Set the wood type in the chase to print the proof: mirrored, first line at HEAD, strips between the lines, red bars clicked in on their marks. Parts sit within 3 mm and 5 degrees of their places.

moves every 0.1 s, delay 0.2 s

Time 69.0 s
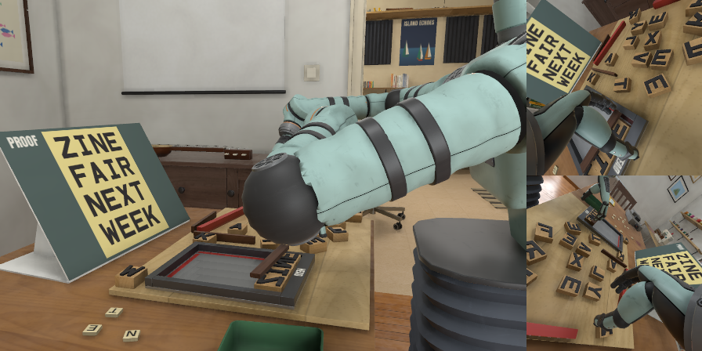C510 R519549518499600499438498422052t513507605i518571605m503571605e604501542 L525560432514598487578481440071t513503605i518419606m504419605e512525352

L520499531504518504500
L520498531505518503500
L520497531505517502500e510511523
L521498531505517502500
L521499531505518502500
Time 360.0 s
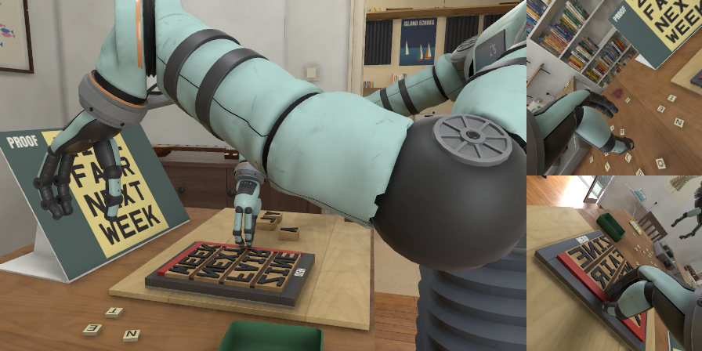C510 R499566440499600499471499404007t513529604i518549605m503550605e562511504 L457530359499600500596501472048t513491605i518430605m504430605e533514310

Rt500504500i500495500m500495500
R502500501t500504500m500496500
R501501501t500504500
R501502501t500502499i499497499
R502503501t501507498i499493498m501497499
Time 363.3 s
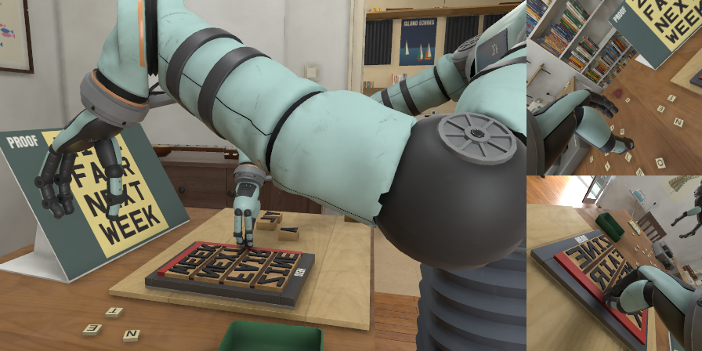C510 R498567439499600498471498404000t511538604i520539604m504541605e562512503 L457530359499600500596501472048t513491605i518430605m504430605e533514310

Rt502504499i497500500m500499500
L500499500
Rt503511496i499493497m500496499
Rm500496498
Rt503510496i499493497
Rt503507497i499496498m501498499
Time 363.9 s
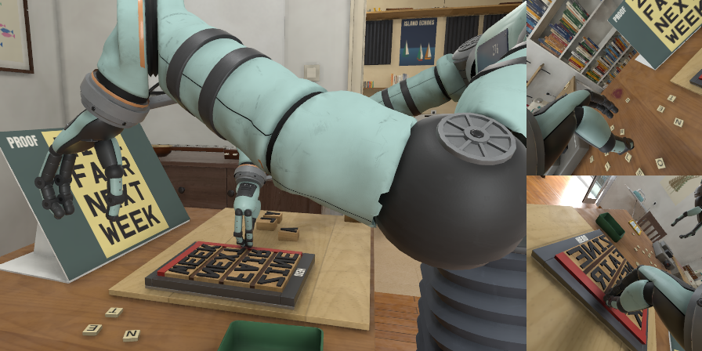C510 R499567439499600498471498404000t511539604i518539605m503540605e562512503 L457530359499600500596501472048t513491605i518430605m504430605e533514310

hold
Rt503510496i499494497m501497498
R500498500t503513494i499491496m500495498
R501494500
R501489499500502500500
R501484499500507500500t502502499i497500500m501498499
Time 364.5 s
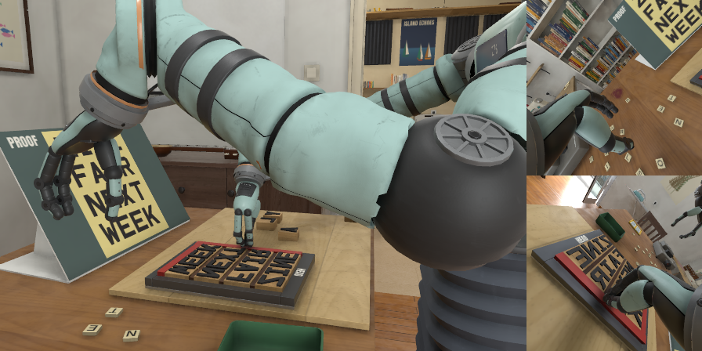C510 R498567439499600499471498404000t511540603i519538604m503541605e561512503 L457530359499600500596500472048t513491605i518430605m504430605e533514310

R498484499500513500500
R493489498500516500500t502503500
R490494496500517500500t502505498i498496498m501497498
R489496495499517500500t503511495i499492496m501495497
R489497494500517501500t503508497i499493497m500495498
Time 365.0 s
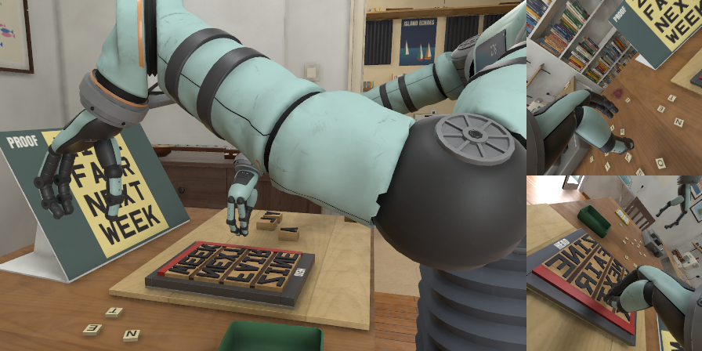C510 R496561438499600499451499413000t511541603i518540605m503542605e561508505 L457530359499600500596501472048t513491605i518430605m504430605e533514310

R489498495500517501500t504511495i499492496m500494497
R489498495500518500500
R490499494500518500500t504509496i499494497m501495497
R489499494500517501500i500493497
R488499495500517501500t504510496
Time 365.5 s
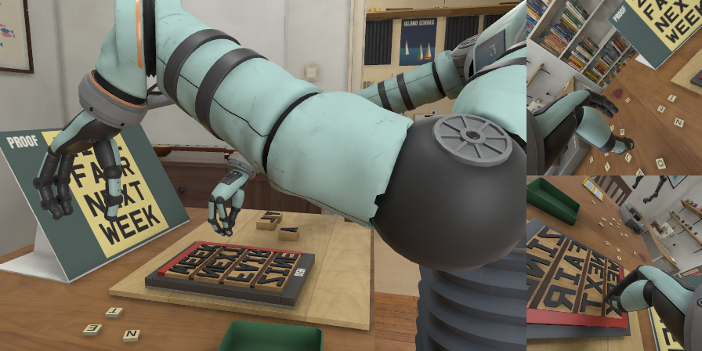C510 R488560434499600499425499434000t510541602i517538604m503542605e558506501 L457530359499600500596501472048t513491605i518430605m504430605e533514310

R488498496500518501500t504511495m501494497
R488498495500518501500t502502500i498499500m501497499
R488499495500518500500t502501500
R488499495500517500500t501500500m500498499
R489499495500517501500t502498501i499500500m500498499
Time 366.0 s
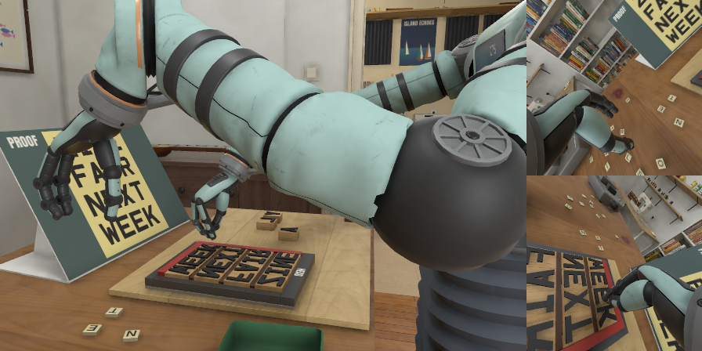C510 R481560431499600499407499463000t512541603i519539605m503542605e555507494 L457530359499600500596501472048t513491605i518430605m504430605e533514310

R489498495501517501500t503503499i499497499m500497498
R489498495501517500500t503504498
R490498495500518500500t503503499
R490499495500518501500t503504498i500496498m501496498
R489500495500517501500t503507498i500494498m501495498
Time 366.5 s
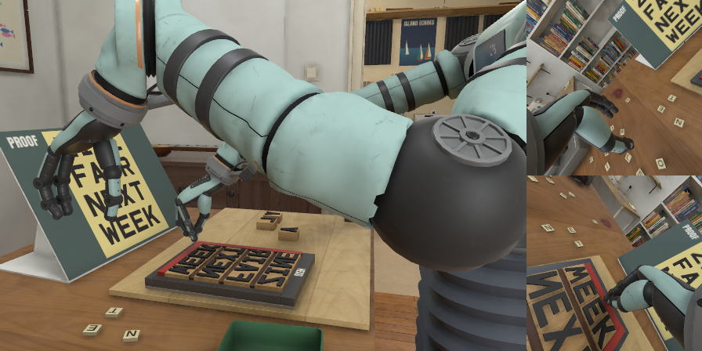C510 R473560428499600500400499496000t510541603i517539605m503542605e551507483 L457530359499600499596501472048t513491605i518430605m504430605e533514310

R490502495500516501500t504508497
R494507497501515501500t504511495i499492496m500494496
R498510498501512500500t502499501i499500500m500498499
R501509500500506500500
R502507501t501500500
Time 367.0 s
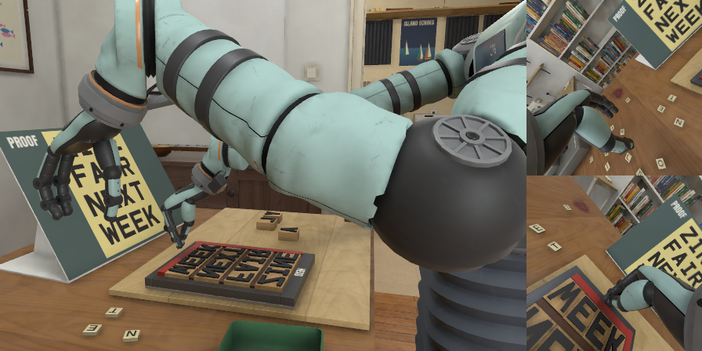C510 R467563426499600501404499526000t512542602i520537604m503542605e549507468 L457530359499600500596501472048t513491605i518430605m504430605e533514310

Rt501496501i499501500m500499499
Rt502498501i499499500m500498499
Rt503505498i499495498m501496498
Rt503509496i499493497m501495497
Rt503506498i499495498m501496498
Rt503506498i499495498m500495498
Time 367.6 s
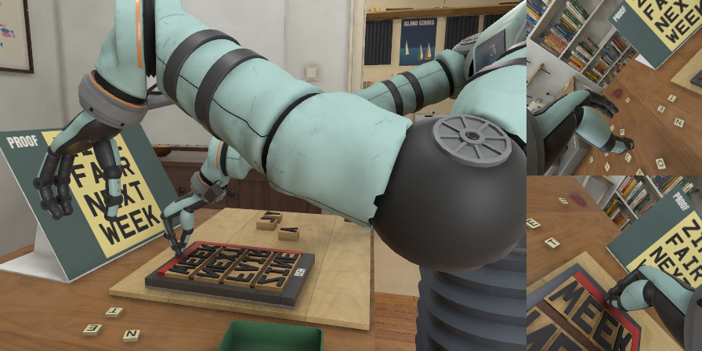C510 R467566425499600501404499529000t511541603i518540605m503543606e549508464 L457530359499600500596501472048t513491605i518430605m504430605e533514310

Rt503508497i499494497m500495497
Rt503504498i499496498m500496498
Rt503502499i500498499m501497498
Rt503506498i499495498m501496498
R502498501t504510496i499493497m501494497
hold
Rt503507498i500495498m501495498
Ri500495498
R502498501t503505498i500496498
Rt502501499i499498499m500497498
hold
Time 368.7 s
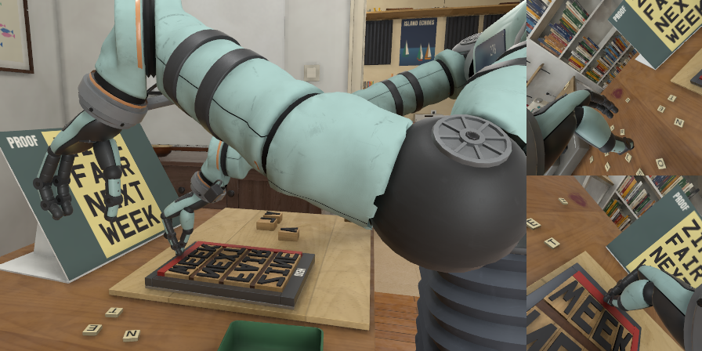C510 R467566426499600501404499529000t511542603i518539605m504543606e549508465 L457530359499600500596501472048t513491605i518430605m504430605e533514310

Rt503505497i499496498m500495497
Rt504510496i499493497m501494497
Rt504512495i499492496
Rm501493497
R503499501t504511496i499493497m500493497
R504499501t504510496m500493497e499497500
Rt504508497i500494498m500494497
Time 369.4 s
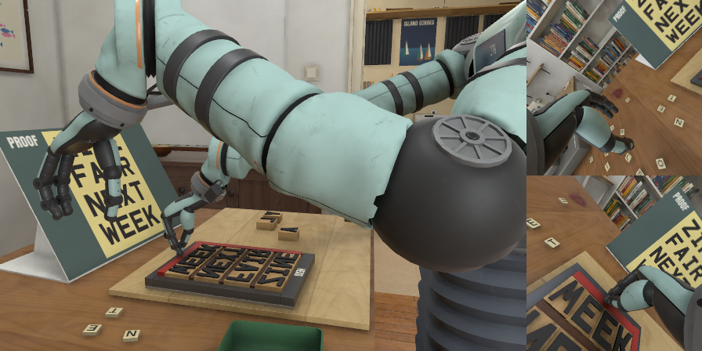C510 R467566426499600501404499529000t510542602i517538604m504543606e549508465 L457530359499600500596501472048t513491605i518430605m504430605e533514310

Rt504503499i501497499m501496498
Rt504502499i501498499
R502498500t503499501i500499500m501497499
hold
Rt503500500
Rt502497501i500502501m500499499
R502500501
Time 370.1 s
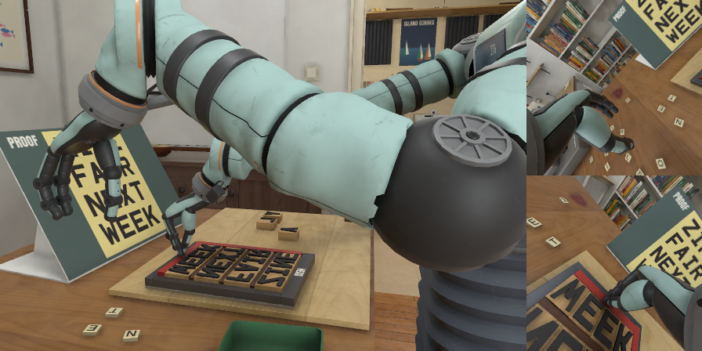C510 R468566425499600501404499529000t510540603i518539604m503543606e549507465 L457530359499600500596501472048t513491605i518430605m504430605e533514310

R502503501t503501500i500499500m500498498
R502505501t503503499i499497499m500497498
R502506501t503504498i499496498
Rt503504498m501496499
R503506501t504508497i499494498m501495499
Rt504512495i499492496m501494498
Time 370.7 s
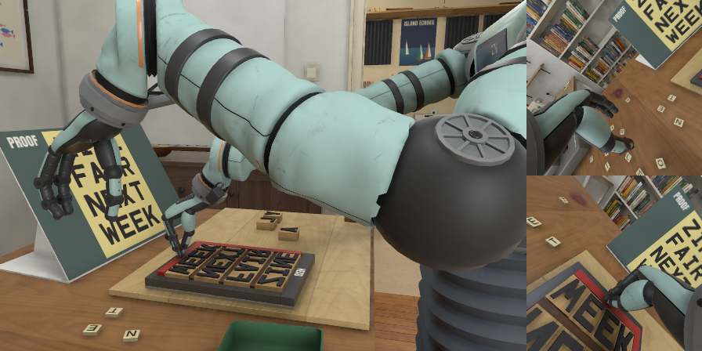C510 R467567426498600501404498529000t510541603i517539605m503542604e549507464 L457530359499600500596501472048t513491605i518430605m504430605e533514310

R503507500
hold
hold
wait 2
R502494501
R503487501
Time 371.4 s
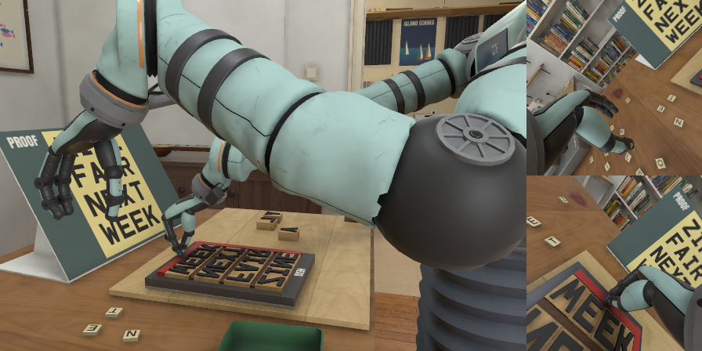C510 R467567426498600501404498529000t510541602i517538604m503542604e549507464 L457530359499600500596501472048t513491605i518430605m504430605e533514310

R503476500t504511495
R504468500t504510496i500493497m501494497
R504477500
hold
Rt504509496i500494497
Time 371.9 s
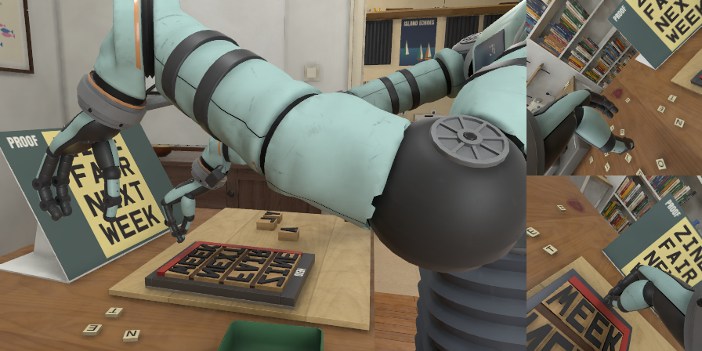C510 R468558425499600500404499529000t510541602i517539604m503542605e548505468 L457530359499600500596501472048t513491605i518430605m504430605e533514310

Rm500495497
hold
Rt503510496i498494497m500494497
Ri498494497
R502498501
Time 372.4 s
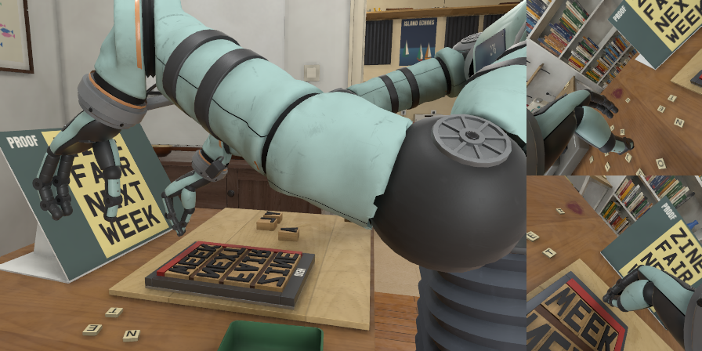C510 R468557425499600501404499529000t511542602i519538604m503542605e548504469 L457530359499600500596501472048t513491605i518430605m504430605e533514310

Rt503508497i499495498m501495498
R505489507500499500500t503502499i499500500m501500499
R510475517500498500500t502480505i501518505m499517503
R516474528500497500500t500458503i501539503m500536501e503494540
R521483536500497500500t500454502i501540502m500537501
R523490540500497500500t502464498i499532498m502524499
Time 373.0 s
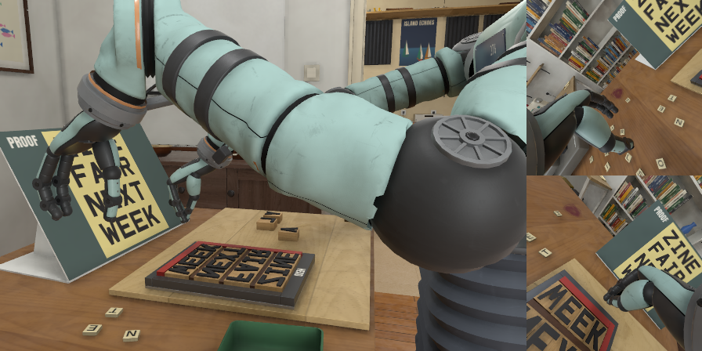C510 R471550430498600501404498527000t510537604i518545606m502550607e548503475 L457530359499600500596501472048t513491605i518430605m504430605e533514310

R524491541500498499500i498516497m502515498
R524491541500498499500
R523491542500497499500
R523492543500497499500t500499500e524493540
R524492543500497499500
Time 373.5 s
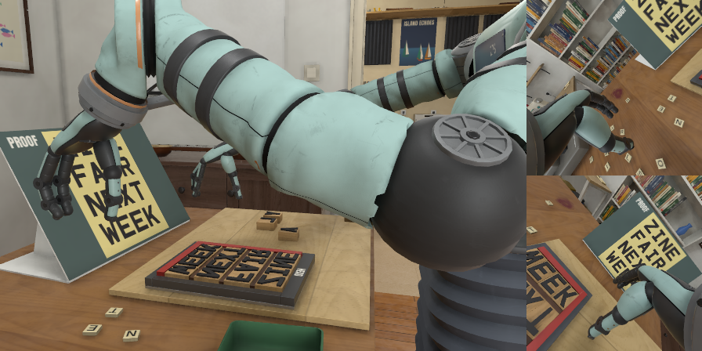C510 R483545452498600500402498522079t513493604i517585606m504585606e556503501 L457530359499600500596501472048t513491605i518430605m504430605e533514310

R525491542500497499500
R525491541500498499500
R524492540500498499500
R524493540500497499500
R524494541500497499500
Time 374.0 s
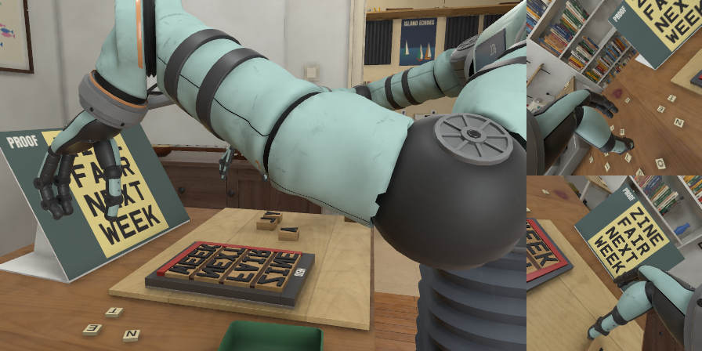C510 R496540475498600500401498517080t513493604i517585606m504586606e572499522 L457530359499600500596501472048t513491605i518430605m504430605e533514310

R524492542500497500500
R524492540500497500500
R523493537500498499500
R520494534500498499500
R517494531500498500500
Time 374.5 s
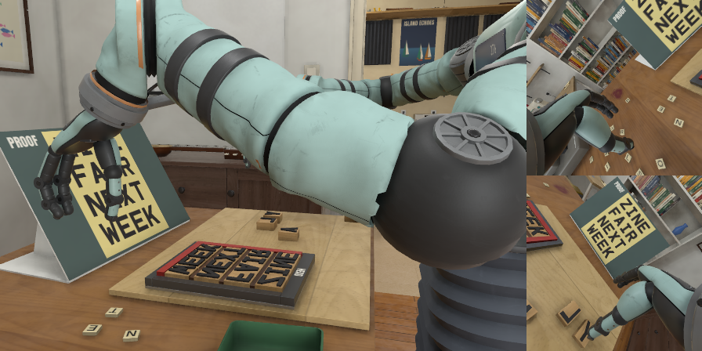C510 R509537497498600500401498511080t513493604i517585606m504586606e593493536 L457530359499600500596501472048t513491605i518430605m504430605e533514310

R515494526500498500500
R513495521
R511496517
R509497513501499500500
R506498507
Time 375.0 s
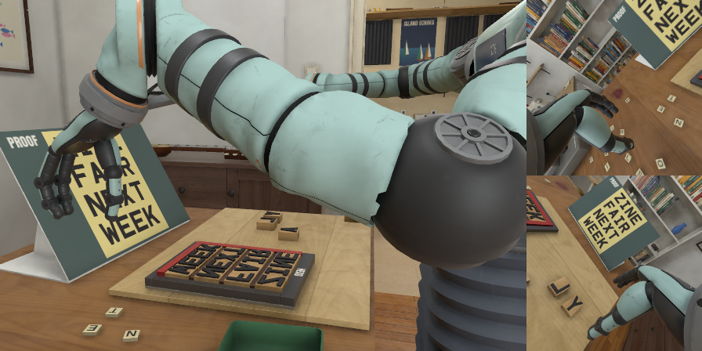C510 R517534512498600500400498508080t513493604i517585606m504586606e608485541 L457530359499600500596501472048t513491605i518430605m504430605e533514310

R503498502
hold
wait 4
R500499499
hold
hold
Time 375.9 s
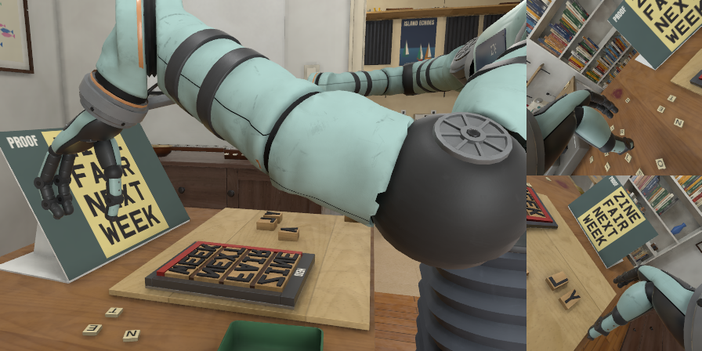C510 R519534514498600501400498507080t513493604i517585606m504586606e611483542 L457530359499600499596501472048t513491605i518430605m504430605e533514310

Ri500501500
Rt505503501i501504499
Rt529520500i502513494m500509499
Rt547545489i503523488m500518497
Rt544567472i504528482m500536485
Rt515574460i504525481m500533482
Rt492557465
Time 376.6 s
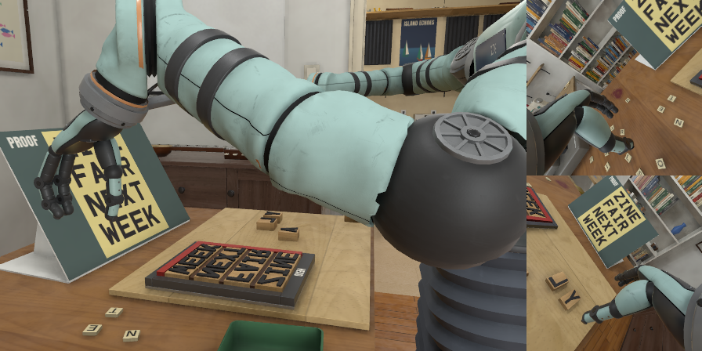C510 R519534514498600501400498507074t539508605i519595602m504594605e611483542 L457530359499600499596501472048t513491605i518430605m504430605e533514310

Ri501504496m500508493
Rt488512493i499498502m499500500
Rt494496504i494478516m499481512
Rt492482511i492451522m500436513
Rt485470511i493434516m501418487
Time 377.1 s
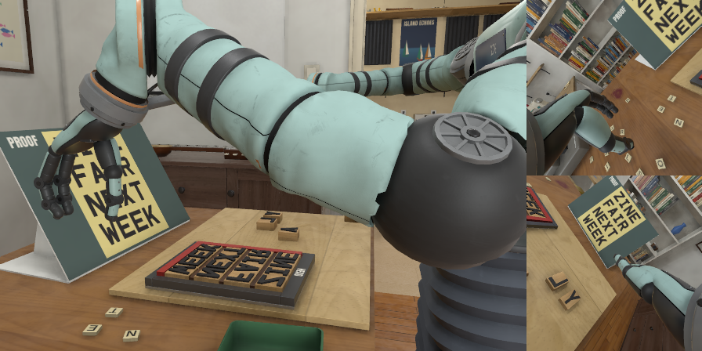C510 R518534514498600501400498507024t552585563i522617586m504626588e611483542 L457530359499600499596501472048t513491605i518430605m504430605e533514310

Rt475462502i497445504m502432465
Rt476467496
Rt483479494
Rt492490497
Rt496497497i500497499m500500495
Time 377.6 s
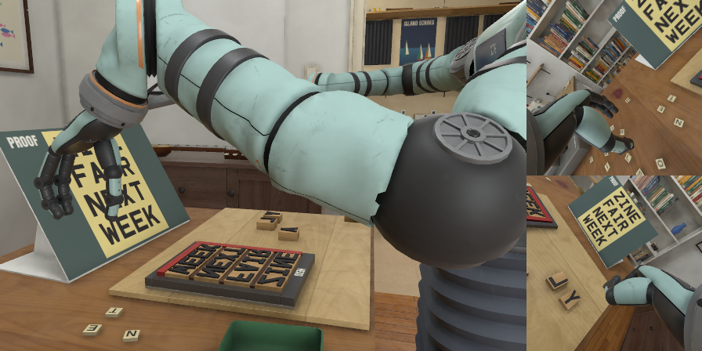C510 R519534514498600501400498507000t528549572i514545606m505538571e611483542 L457530359499600499596501472048t513491605i518430605m504430605e533514310

R498500495t497498498
R493502487500501500500t498498499
R488503479
R485503473500502500500
R482505467500503500500
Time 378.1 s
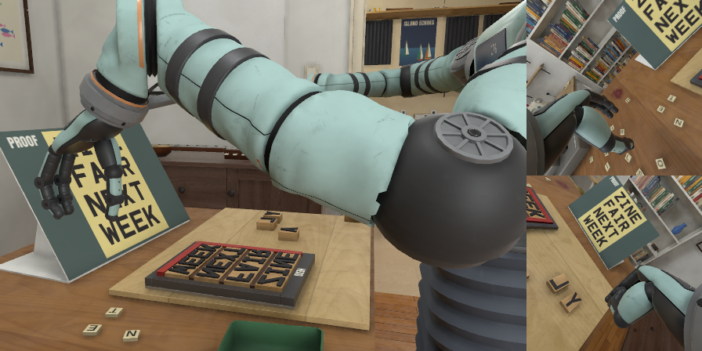C510 R517535512498600501400498507000t518538567i514540605m505537563e608485541 L457530359499600499596501472048t513491605i518430605m504430605e533514310

R480507463500503500500
R480507461500502500500
R481507460500502501500
R480508460500503501500
R479508461500503500500
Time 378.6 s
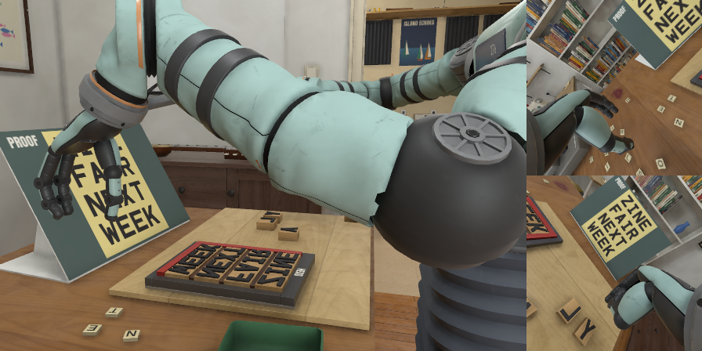C510 R506539493499600500401499512000t518537568i514540604m505537563e591494535 L457530359499600499596501472048t513491605i518430605m504430605e533514310

R480508461500503500500
R480508462500503501500
R479507462500503501500
R479507463500503501500
R479506463
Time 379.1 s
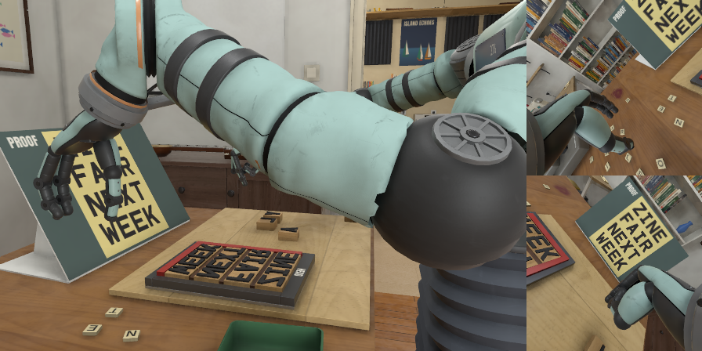C510 R494544471499600501402499518000t518537568i514540604m505537563e572502520 L457530359499600499596501472048t513491605i518430605m504430605e533514310

R479506463500502501500e474502463
R479506462500503501500
R479507461499503501500
R480508462499503501500
R480508464500503501500
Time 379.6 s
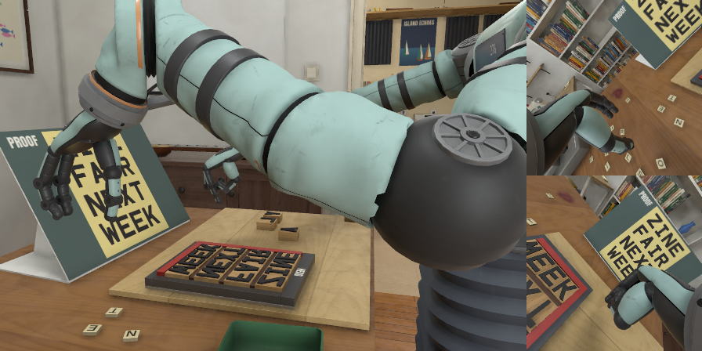C510 R481549450499600501403499523000t518537568i514540604m505537563e557505500 L457530359499600499596501472048t513491605i518430605m504430605e533514310

R482508467500503501500
R485509470
R489512478500502501500
R493517488
R496519495499501501500
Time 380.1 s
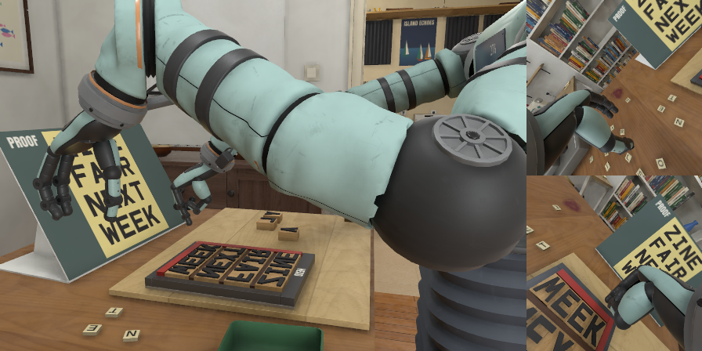C510 R470555430500600501404499528000t518537568i514540604m505537563e549505475 L457530359499600499596501472048t513491605i518430605m504430605e533514310

R499519499
R501514501
R502509501
R502505501
hold
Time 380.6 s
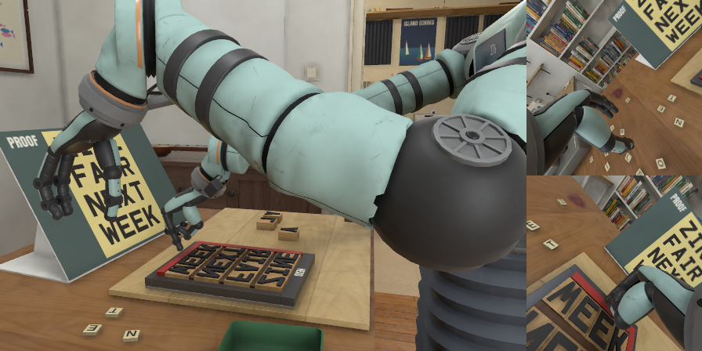C510 R467565426499600501404499530000t518537568i514540604m505537563e549508465 L457530359499600499596501472048t513491605i518430605m504430605e533514310

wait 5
R502498501
hold
hold
R501499502
R501500502
hold
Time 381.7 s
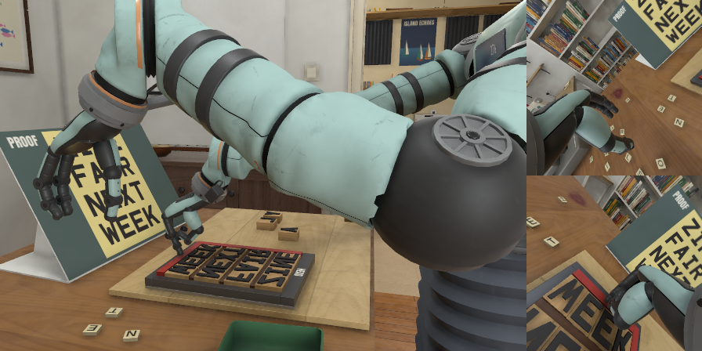C510 R467566426499600501404499530000t518537568i514540604m505537563e550508465 L457530359499600500596501472048t513491605i518430605m504430605e533514310

hold
R502499501i500501500
R501501501
R501504501
R502505500i499503501
R502505500i499504502
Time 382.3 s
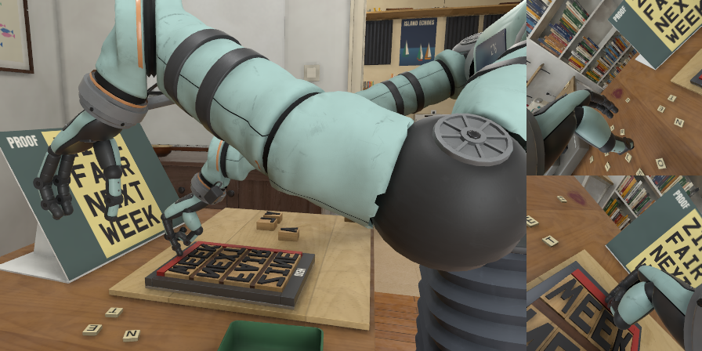C510 R467567427499600501404499530000t518537568i515539604m505537563e550508464 L457530359499600500596501472048t513491605i518430605m504430605e533514310

Ri499504502
Ri499503501
R502506501i500502501
Ri500501500
R502505500i500503501
hold
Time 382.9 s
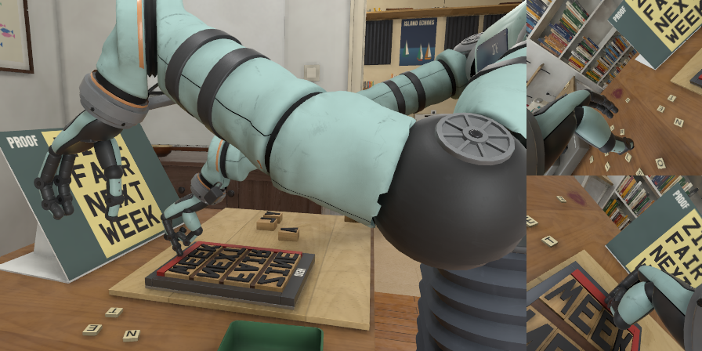C510 R467567427498600500404498530000t518537568i515538604m505537563e550508464 L457530359499600500596501472048t513491605i518430605m504430605e533514310

R503505500i499504501
hold
Ri499505501
Ri499507502
Ri499504501
Ri499507502
R501499501500500500500i500501501
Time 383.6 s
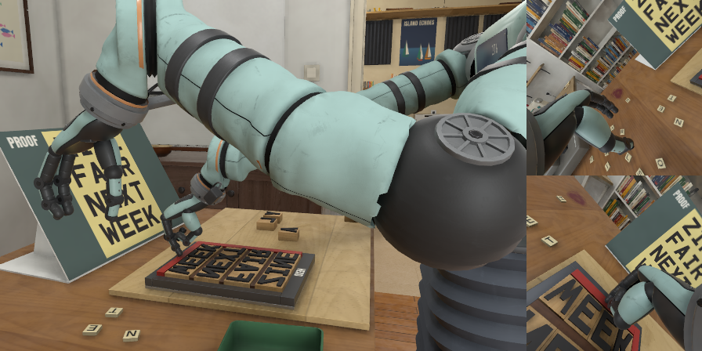C510 R467567427498600500404498530000t518537568i515539603m505537563e550508464 L457530359499600500596501472048t513491605i518430605m504430605e533514310

R502501500i500500501
R502504501i500497500
hold
R504503500
Ri501497498
R503503501i501496498
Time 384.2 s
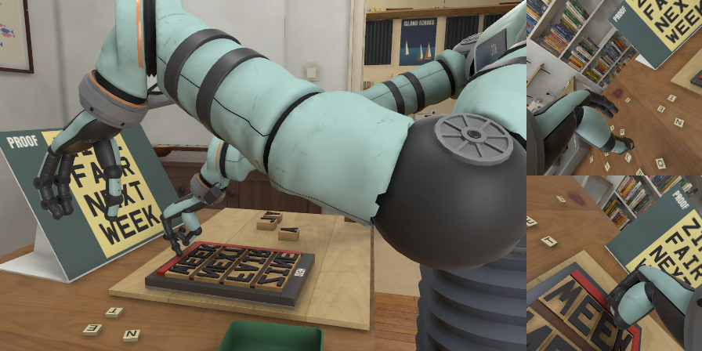C510 R466567427498600500404498530000t518537568i515538604m505537563e550508464 L457530359499600500596501472048t513491605i518430605m504430605e533514310

R503502501
R503501500i500497499
R503500500i500497499
Ri500496498
Ri501495497
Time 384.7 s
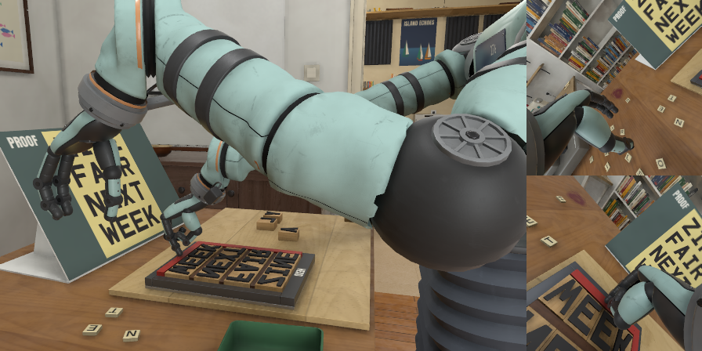C510 R467567427498600500405498530000t518537568i515538603m505537563e550508464 L457530359499600500596501472048t513491605i518430605m504430605e533514310

R502498500i501494497
R502497501
R502497501i499504503
R502497501i499507504
R502496501i499507503
